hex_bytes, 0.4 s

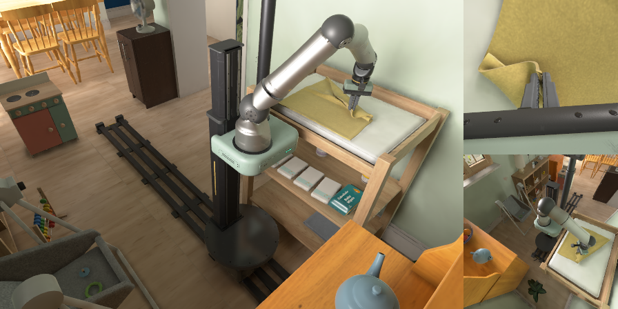R 540 732 1191, 0 100 0, -98 0 18, 5. Base. Camera 1689, 0 65 76, 100 -1 0

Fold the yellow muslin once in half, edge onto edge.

80B7E07D1800800800F11800800800
